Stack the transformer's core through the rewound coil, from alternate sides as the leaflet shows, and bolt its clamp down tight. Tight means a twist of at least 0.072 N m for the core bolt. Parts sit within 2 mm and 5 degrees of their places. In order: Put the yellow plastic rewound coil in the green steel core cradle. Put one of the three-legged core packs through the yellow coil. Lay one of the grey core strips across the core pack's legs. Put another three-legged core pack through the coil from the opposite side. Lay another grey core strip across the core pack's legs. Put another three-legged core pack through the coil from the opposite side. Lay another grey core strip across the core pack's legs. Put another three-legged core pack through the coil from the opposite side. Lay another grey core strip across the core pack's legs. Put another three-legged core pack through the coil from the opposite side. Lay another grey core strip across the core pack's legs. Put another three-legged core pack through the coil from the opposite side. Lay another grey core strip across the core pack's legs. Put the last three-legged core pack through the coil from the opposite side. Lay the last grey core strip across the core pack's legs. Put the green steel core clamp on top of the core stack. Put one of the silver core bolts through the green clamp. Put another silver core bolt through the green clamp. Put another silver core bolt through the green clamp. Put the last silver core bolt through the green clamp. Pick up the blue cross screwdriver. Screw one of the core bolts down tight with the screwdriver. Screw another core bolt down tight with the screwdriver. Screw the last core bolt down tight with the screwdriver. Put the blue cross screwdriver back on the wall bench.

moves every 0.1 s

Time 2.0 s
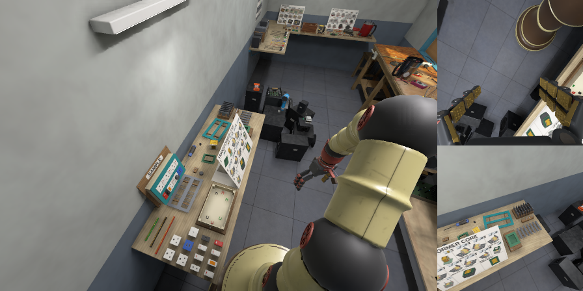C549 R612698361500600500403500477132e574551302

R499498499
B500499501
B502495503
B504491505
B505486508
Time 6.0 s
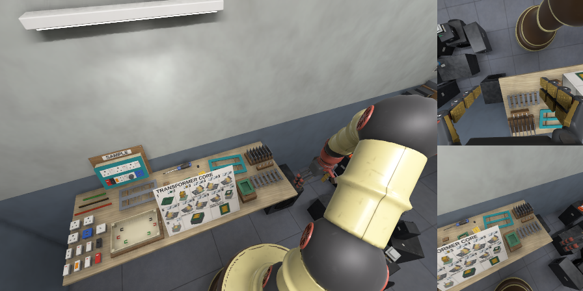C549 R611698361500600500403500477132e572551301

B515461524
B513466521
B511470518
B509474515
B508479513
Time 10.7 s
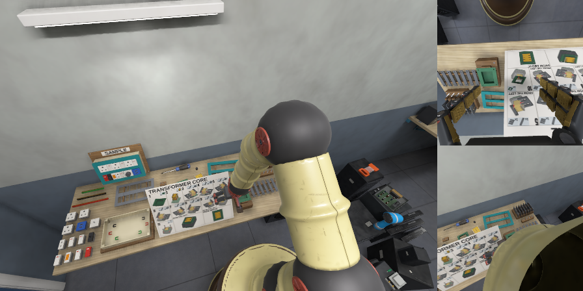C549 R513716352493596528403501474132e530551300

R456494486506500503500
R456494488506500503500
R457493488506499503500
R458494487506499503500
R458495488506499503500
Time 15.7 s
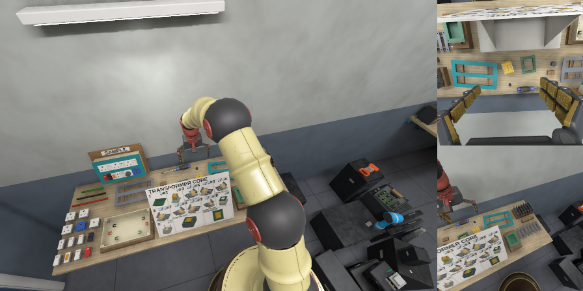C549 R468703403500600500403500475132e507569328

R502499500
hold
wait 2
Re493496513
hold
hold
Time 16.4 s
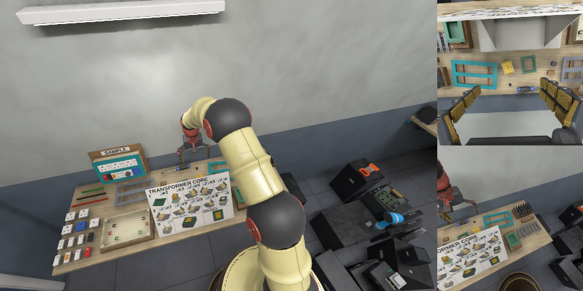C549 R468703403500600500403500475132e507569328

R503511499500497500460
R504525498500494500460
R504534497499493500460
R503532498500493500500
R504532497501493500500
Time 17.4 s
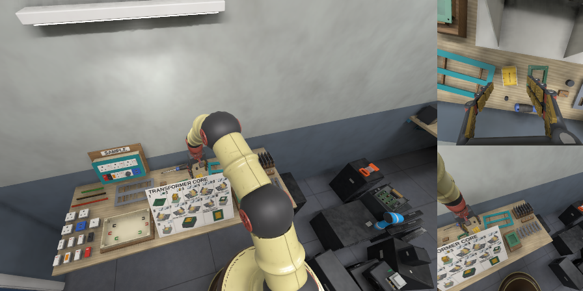C549 R471734401500600499411500454077e503586337

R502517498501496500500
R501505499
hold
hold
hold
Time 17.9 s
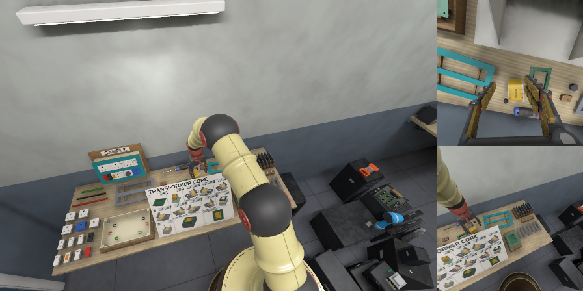C549 R471737401500600500413500451071e503589338

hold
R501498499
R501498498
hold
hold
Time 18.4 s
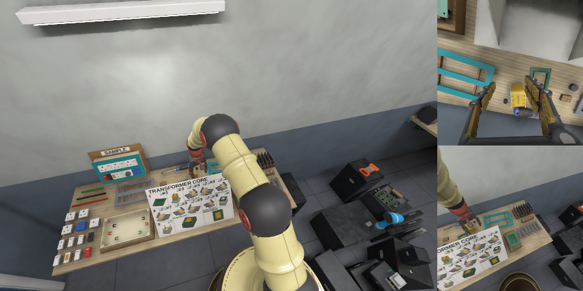C549 R471737401500600500413500451071e503589338

hold
R493502507
R484505515500499500500
R479507519
R478506520
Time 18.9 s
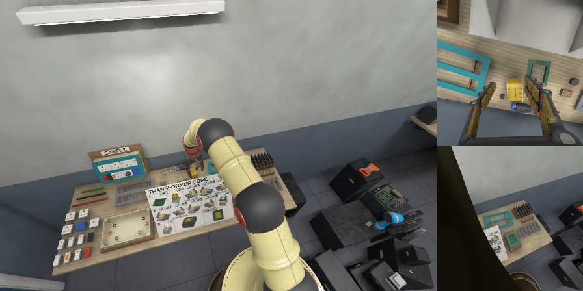C549 R465740407501600499413500451071e500595341

R480506519
R482504518501499501500
R489502511
hold
hold
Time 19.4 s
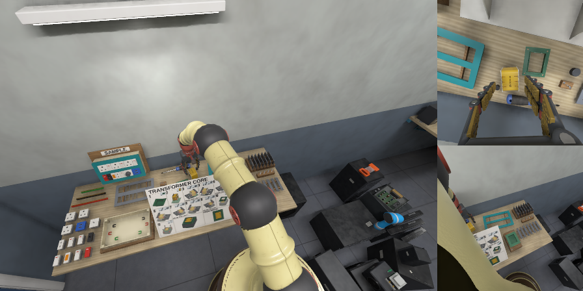C549 R458743413500600500413500450071e496603343

hold
hold
hold
R501506499500500500488
R501513499
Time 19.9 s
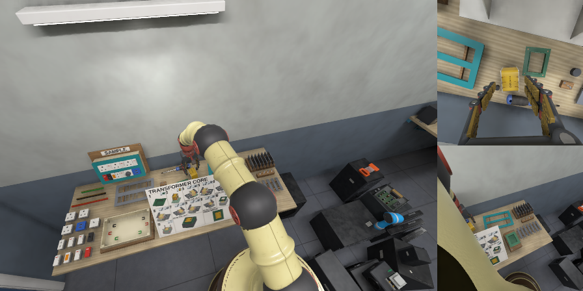C549 R458744413500600500413500450071e496604344

R501517499
R501516500
R502515499
R502514498
R502508499
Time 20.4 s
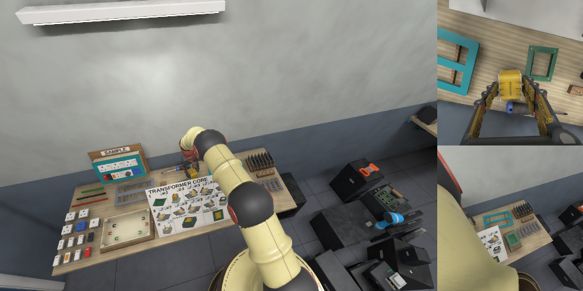C549 R458753413500600500413500450059e495611345

hold
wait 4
R501498499500500500482
hold
hold
hold
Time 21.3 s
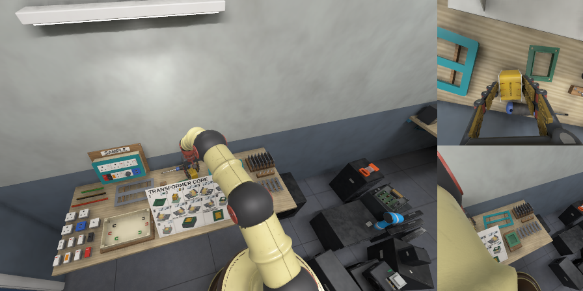C549 R458754413500600500413500450059e495612345

hold
hold
hold
hold
hold
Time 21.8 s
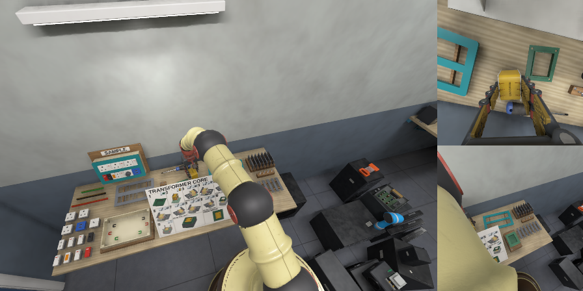C549 R458753413500600500413500450046e495611345

R501498499500500500494
hold
hold
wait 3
R500486499
R500473499
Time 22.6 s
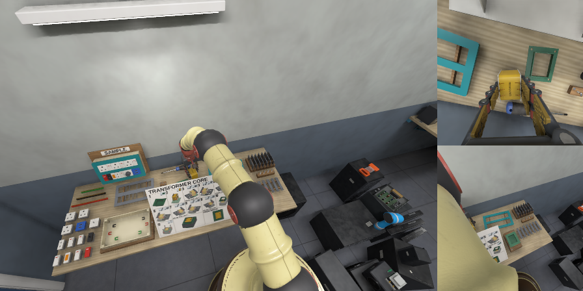C549 R458751412500600500413500450046e495611345

R499463500
R500462499
R501464499
R501467500
R502478499
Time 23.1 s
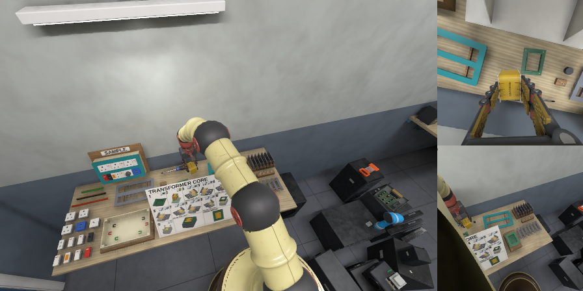C549 R458735413500600500414500450046e497598342

hold
hold
hold
R517495502500502501500
R534493503500504501500
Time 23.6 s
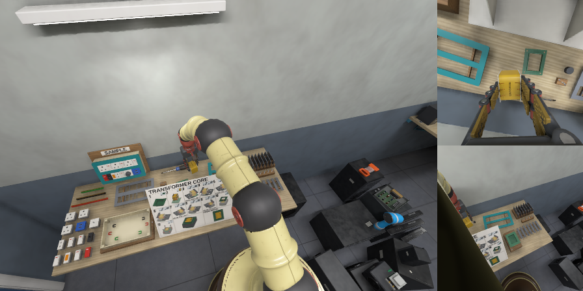C549 R463734413500600500413500451046e499596341

R544492504500504501500
R544492504500504500500
R541494505500504499500
R540495506500505499500
R539495506500505499500
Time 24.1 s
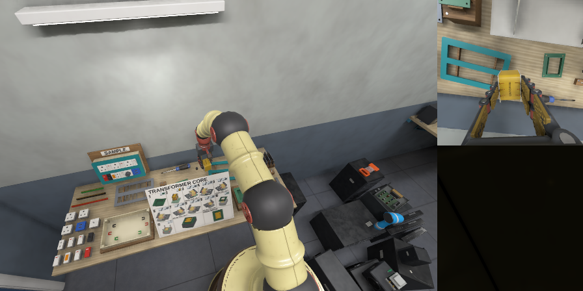C549 R483732416500600500409499459046e510591343

R540493504500505500500
R541492503501504500500
R542492503501504500500
R541494500500504500500
R539494497500505500500
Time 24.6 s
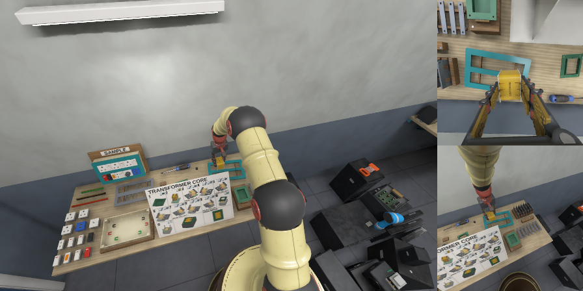C549 R503730418499600500406499466046e521587344

R538494493500504500500
R537494490500504499500
R536495485500503499500
R533496480500503500500
R530498474499503500500
